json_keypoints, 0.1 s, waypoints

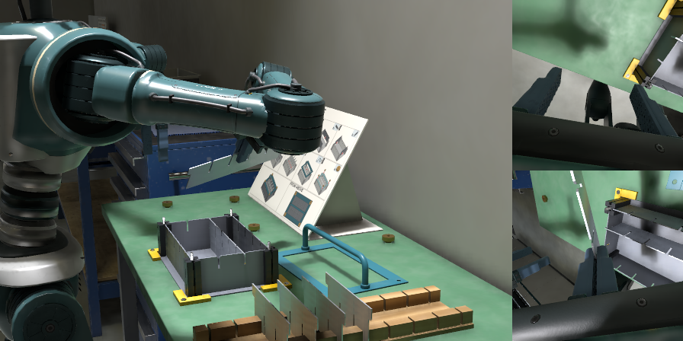R 389 -43 227, 0 64 -77, 19 -75 -63, 2. L 298 200 201, 0 0 -100, 1 -100 0, 84. Base. Camera -262 -1315 529, 46 86 -23, 88 -48 -3
{"right": {"points": [389.5, -120.0, 319.0, 387.4, -34.7, 233.9, 391.5, -50.9, 220.3]}, "left": {"points": [297.7, 200.8, 320.9, 298.5, 148.7, 201.0, 297.5, 252.3, 200.8]}, "base": [0.0, 0.0, 0.000]}

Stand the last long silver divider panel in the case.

{"right": {"points": [375.5, -111.2, 312.0, 371.6, -37.3, 217.1, 379.0, -52.8, 206.8]}, "left": {"points": [298.0, 200.7, 321.0, 298.8, 148.1, 201.3, 297.9, 251.7, 200.6]}, "base": [0.1, 0.0, 0.000]}
